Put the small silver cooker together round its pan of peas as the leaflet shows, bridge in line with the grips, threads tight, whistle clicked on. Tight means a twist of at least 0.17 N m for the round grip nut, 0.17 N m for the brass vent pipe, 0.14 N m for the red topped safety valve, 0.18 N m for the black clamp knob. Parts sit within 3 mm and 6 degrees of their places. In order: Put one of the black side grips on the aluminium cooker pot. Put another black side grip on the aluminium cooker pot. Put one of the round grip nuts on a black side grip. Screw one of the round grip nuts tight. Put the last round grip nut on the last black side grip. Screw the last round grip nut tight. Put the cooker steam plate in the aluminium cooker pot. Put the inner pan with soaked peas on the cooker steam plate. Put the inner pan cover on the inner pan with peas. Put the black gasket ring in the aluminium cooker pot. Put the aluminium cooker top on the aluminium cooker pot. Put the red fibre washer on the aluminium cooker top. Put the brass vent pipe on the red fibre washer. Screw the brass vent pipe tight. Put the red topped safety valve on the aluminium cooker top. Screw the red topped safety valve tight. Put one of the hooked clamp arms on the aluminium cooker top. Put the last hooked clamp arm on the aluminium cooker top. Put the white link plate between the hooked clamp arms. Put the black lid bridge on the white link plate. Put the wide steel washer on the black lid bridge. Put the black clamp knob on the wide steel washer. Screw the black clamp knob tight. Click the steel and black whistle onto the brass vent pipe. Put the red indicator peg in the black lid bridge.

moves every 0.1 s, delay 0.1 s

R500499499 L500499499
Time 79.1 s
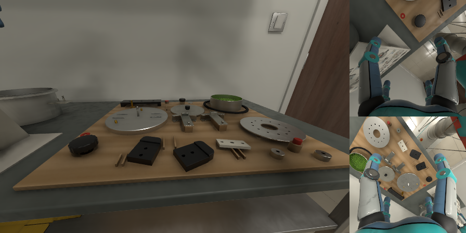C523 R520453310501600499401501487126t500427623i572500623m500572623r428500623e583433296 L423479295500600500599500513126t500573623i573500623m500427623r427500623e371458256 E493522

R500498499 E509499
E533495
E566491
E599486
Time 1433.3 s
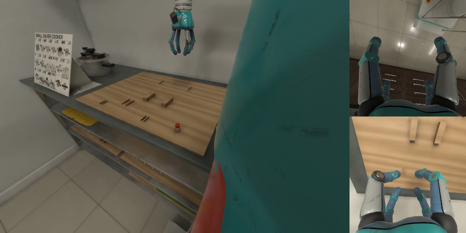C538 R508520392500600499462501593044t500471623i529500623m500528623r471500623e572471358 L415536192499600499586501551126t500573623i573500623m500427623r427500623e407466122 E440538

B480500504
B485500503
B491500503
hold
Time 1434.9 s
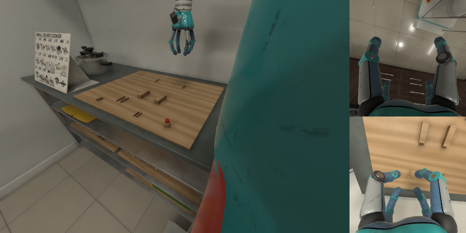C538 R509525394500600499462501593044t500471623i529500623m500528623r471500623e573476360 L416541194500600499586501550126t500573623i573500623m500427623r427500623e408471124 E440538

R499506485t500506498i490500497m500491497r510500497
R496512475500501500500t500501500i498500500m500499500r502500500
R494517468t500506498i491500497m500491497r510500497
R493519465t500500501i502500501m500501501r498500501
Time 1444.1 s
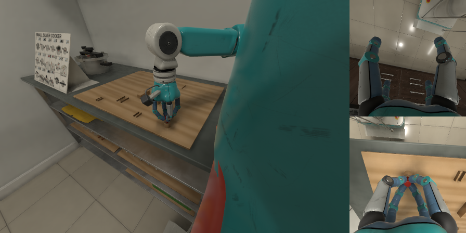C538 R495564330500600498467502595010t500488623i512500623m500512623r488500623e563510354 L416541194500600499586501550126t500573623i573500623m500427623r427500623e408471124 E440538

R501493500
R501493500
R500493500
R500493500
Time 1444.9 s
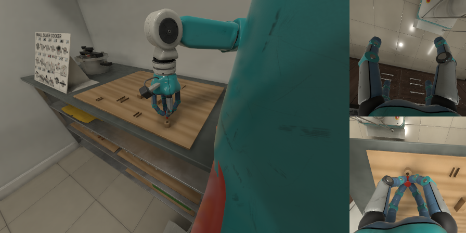C538 R495559331500600498467501595010t500488623i512500623m500512623r488500623e563508355 L416541194500600499586501550126t500573623i573500623m500427623r427500623e408471124 E440538

hold
hold
hold
hold
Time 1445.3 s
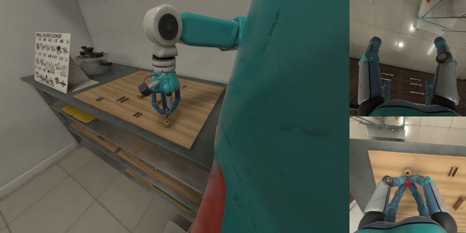C538 R495558330500600498467502594010t500488623i512500623m500512623r488500623e563508355 L416541194500600499586501550126t500573623i573500623m500427623r427500623e408471124 E440538

hold
R501497501
R501495502
R501494503
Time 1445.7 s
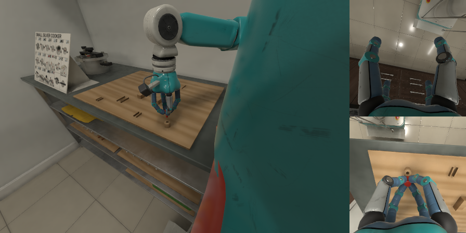C538 R495558331500600498467502595010t500488623i512500623m500512623r488500623e563508355 L416541194500600499586501550126t500573623i573500623m500427623r427500623e408471124 E440538

R502493504
R502492505
R502492506500499500500
R503490507
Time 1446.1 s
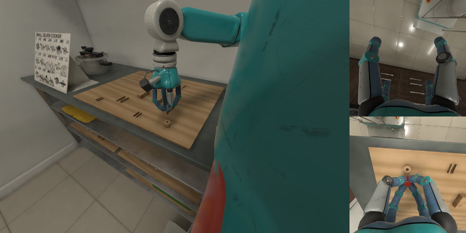C538 R495555332500600498467502595010t500488623i512500623m500512623r488500623e564505356 L416541194500600499586501550126t500573623i573500623m500427623r427500623e408471124 E440538

R504487508
R505485509501499500500
R506485509
R505485509500499500500
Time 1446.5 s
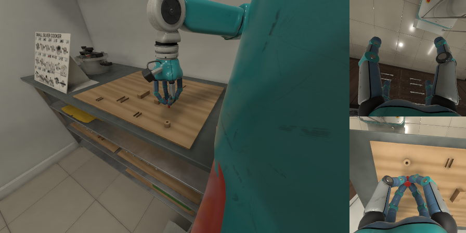C538 R497551336500600499466501594010t500488623i512500623m500512623r488500623e566501357 L416541194500600499586501550126t500573623i573500623m500427623r427500623e408471124 E440538

R503486510
R504486510500499500500
R505486511
R505488512
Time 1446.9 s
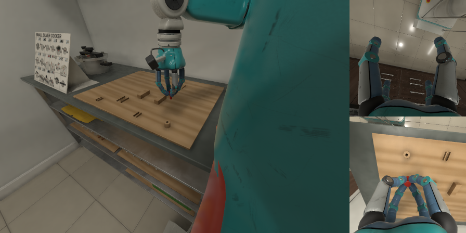C538 R498545340500600499465501594010t500488623i512500623m500512623r488500623e568495358 L416541194500600499586501550126t500573623i573500623m500427623r427500623e408471124 E440538

R505489513500499500500
R505490514
R505491515
R505492515
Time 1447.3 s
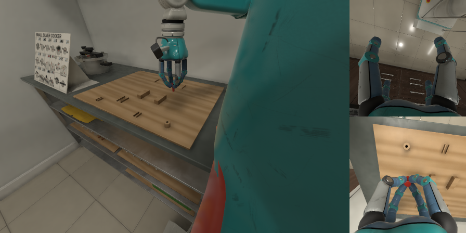C538 R500541346500600499464501593010t500488623i512500623m500512623r488500623e572490359 L416541194500600499586501550126t500573623i573500623m500427623r427500623e408471124 E440538

R505492516
R505491516
R505491518
R505492517
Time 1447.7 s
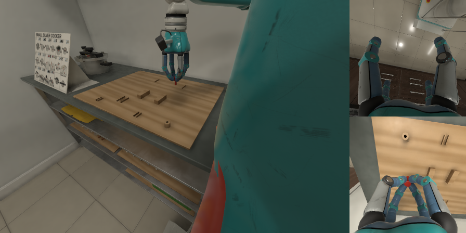C538 R502538353500600499464501593010t500488623i512500623m500512623r488500623e575485358 L416541194500600499586501550126t500573623i573500623m500427623r427500623e408471124 E440538

R505491516
R506492515
R506493515
R506493515
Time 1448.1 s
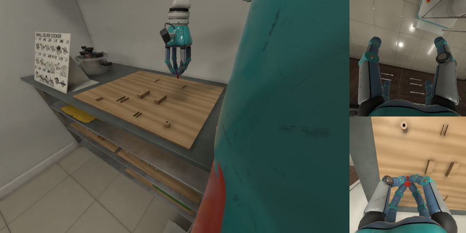C538 R505535360500600499464501593010t500488623i512500623m500512623r488500623e577481358 L416541194500600499586501550126t500573623i573500623m500427623r427500623e408471124 E440538

R506493516
R505492516
R505492515
R505492515
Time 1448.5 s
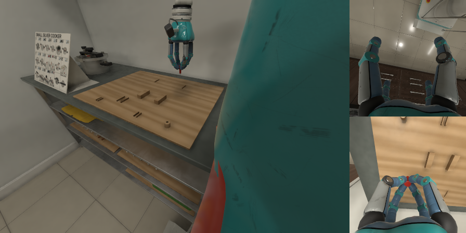C538 R507532367500600499464501593010t500488623i512500623m500512623r488500623e579477357 L416541194500600499586501550126t500573623i573500623m500427623r427500623e408471124 E440538

R505491515501499500500
R505491516
R506491516
R506491516
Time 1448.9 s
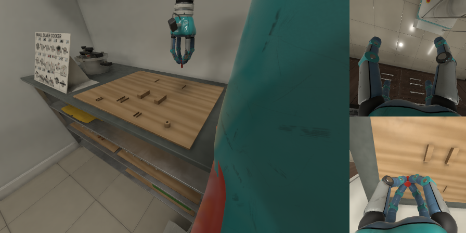C538 R509529374500600500463500593010t500488623i512500623m500512623r488500623e580475357 L416541194500600499586501550126t500573623i573500623m500427623r427500623e408471124 E440538

R505491516
R504492516
R504492515
R505492514
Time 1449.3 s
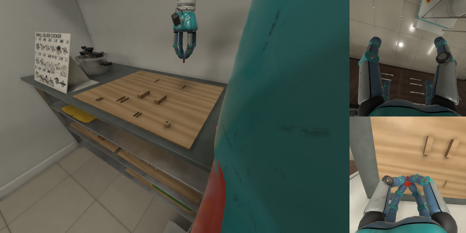C538 R511526381500600500463500593010t500488623i512500623m500512623r488500623e579473357 L416541194500600499586501550126t500573623i573500623m500427623r427500623e408471124 E440538

R505492513
R505494511
R505496509
R504496507
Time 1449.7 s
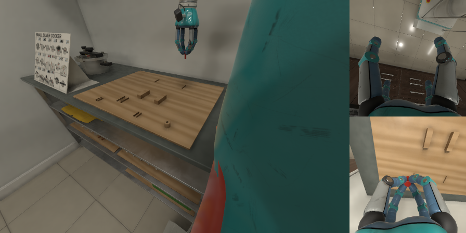C538 R513524387500600499463500593010t500488623i512500623m500512623r488500623e579472357 L416541194500600499586501550126t500573623i573500623m500427623r427500623e408471124 E440538

R503496506
R502496505
R502496504
hold
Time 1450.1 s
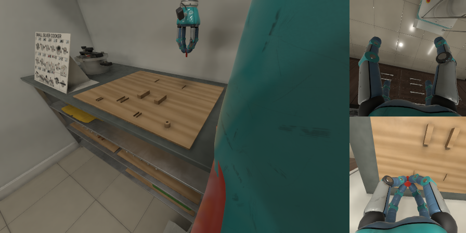C538 R514523390500600500463500593010t500488623i512500623m500512623r488500623e579472357 L416541194500600499586501550126t500573623i573500623m500427623r427500623e408471124 E440538

hold
hold
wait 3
B501500500
hold
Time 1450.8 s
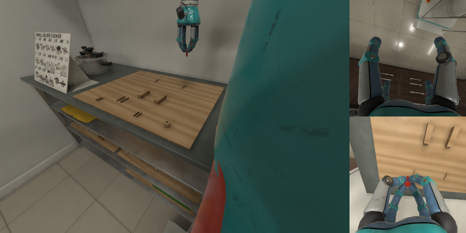C538 R514522391500600500463500593010t500488623i512500623m500512623r488500623e579472357 L416541194500600499586501550126t500573623i573500623m500427623r427500623e408471124 E440538

B502500500
hold
B502500500
B503500500
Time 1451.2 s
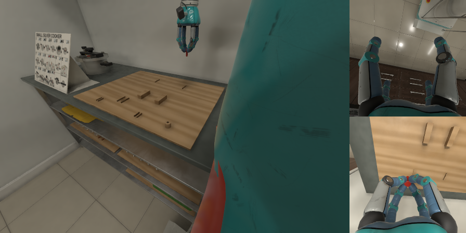C538 R515519386500600500463500593010t500488623i512500623m500512623r488500623e580468353 L417538190500600499586501551126t500573623i573500623m500427623r427500623e410468120 E440538

B504500500
B504500500
B504500500
B504500500
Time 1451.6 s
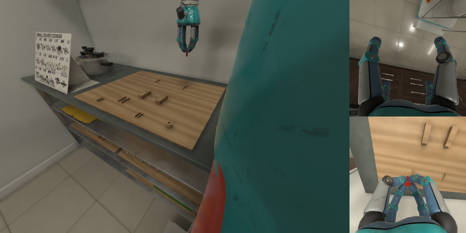C538 R515519386500600500463500593010t500488623i512500623m500512623r488500623e580468353 L417538190500600499586501551126t500573623i573500623m500427623r427500623e409468120 E440538

B504500500
B505500499
B506500499
B506500499
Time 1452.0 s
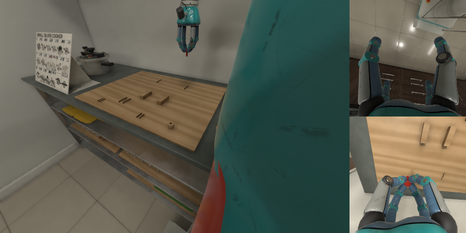C538 R513519389500600500463500593010t500488623i512500623m500512623r488500623e577469355 L413538193499600499587501550126t500573623i573500623m500427623r427500623e405468123 E440538

Ri489500494m501490495 B506500499
Rm501490495 B506500499
Rm501490495 B506500499
Rm501490495 B507500499
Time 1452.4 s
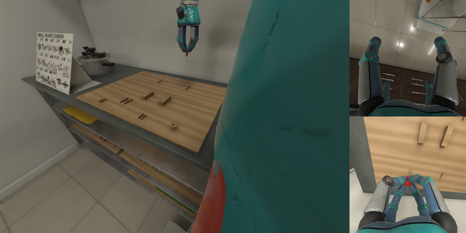C538 R513520388500600500464500593010t500488623i512500623m500512623r488500623e578469354 L413539193500600499587501549126t500573623i573500623m500427623r427500623e404469124 E440538

Rm501490495 B508500498
Rm501490495 B508500498
Rm501490495 B508500498
Rm501490495 B508500498
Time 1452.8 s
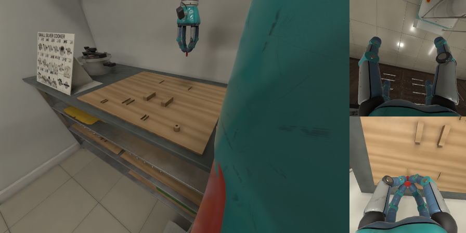C538 R513520389500600500464500593010t500488623i512500623m500512623r488500623e578469355 L413539194500600499587501550126t500573623i573500623m500427623r427500623e404469124 E440538

Rm501490495 B508500498
Rm501490495 B509500497
Rm501490495 B510500497
Rm501490495 B509500497
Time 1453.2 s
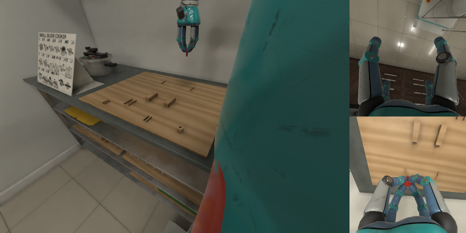C538 R511519387500600500463500593010t500488623i512500623m500512623r488500623e575468354 L412538191499600499586501550126t500573623i573500623m500427623r427500623e404468121 E440538

Rm501490495 B509500498
Rm501490495 B510500498
Rm501490495 B511500498
Rm501490495 B511500498
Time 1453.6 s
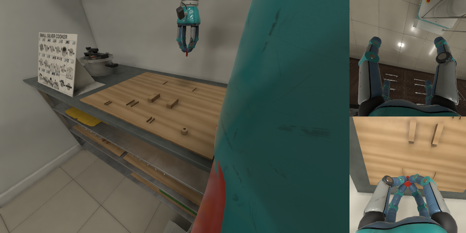C539 R511520390500600500463500593010t500488623i512500623m500512623r488500623e575469357 L413539194499600499586501551126t500573623i573500623m500427623r427500623e405469124 E440538

Rm501490495 B511500498
Rm501490495 B511500497
Rm501490495 B512500497
Rm501490495 B512499498
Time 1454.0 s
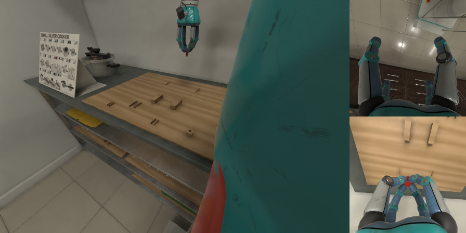C539 R513520389500600500463500593010t500488623i512500623m500512623r488500623e577469356 L413539194500600499587501550126t500573623i573500623m500427623r427500623e405469124 E440538

Rm501490495 B512499498
Rm501490495 B513499498
Rm501490495 B513499498
Rm501490495 B513499499
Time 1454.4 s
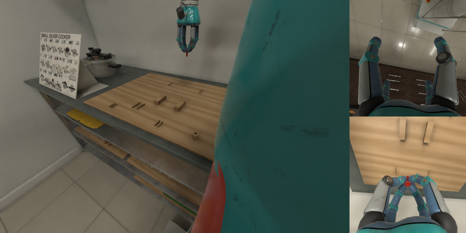C538 R510518389500600500463500593010t500488623i512500623m500512623r488500623e575467356 L412537193500600499586501551126t500573623i573500623m500427623r427500623e404467123 E440538

Rm501490495r510499495 B513499499
Ri490499495m501490495r510499495 B513499499
Ri490499495m501490495r510499495 B513499500
Ri490499495m501490495r510499495 B514499500
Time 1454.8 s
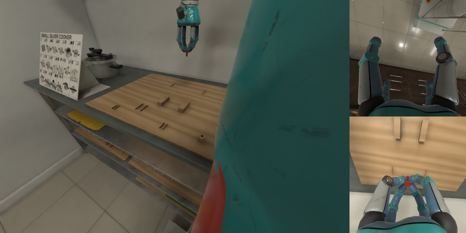C537 R517519391500600500465500594010t500488623i512500623m500512623r488500623e581468356 L415538197500600499587501549126t500573623i573500623m500427623r427500623e406468127 E440538

Ri490499495m501490495r510499495 B514499500
Ri490499495m501490495r510499495 B514499500
Ri490499495m501490495r510499495 B515499501
Ri490499495m501490495r510499495 B515499501
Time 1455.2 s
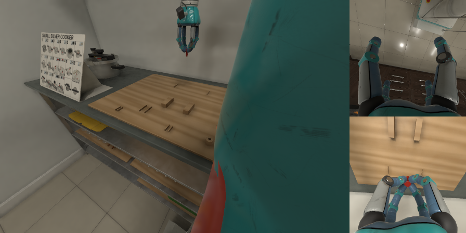C538 R509518387500600500463500593010t500488623i512500623m500512623r488500623e574468354 L411537191500600499586501551126t500573623i573500623m500427623r427500623e404467121 E440538

Ri490499495m501490495r510499495 B515499501
Ri490499495m501490495r510499495 B515499500
Ri490499495m501490495r510499495 B515499500
Ri490499495m501490495r510499495 B516499500
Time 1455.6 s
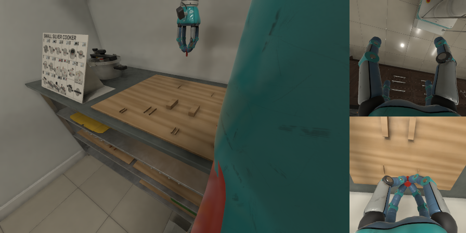C538 R512516389500600500462500593010t500488623i512500623m500512623r488500623e577465356 L415535192500600499586501551126t500573623i573500623m500427623r427500623e408465122 E440538

Ri490499495m501490495r510499495 B516499500
Ri490499495m501490495r510499495 B516499501
Ri490499495m501490495r510499495 B516499501
Ri490499495m501490495r510499495 B516499501
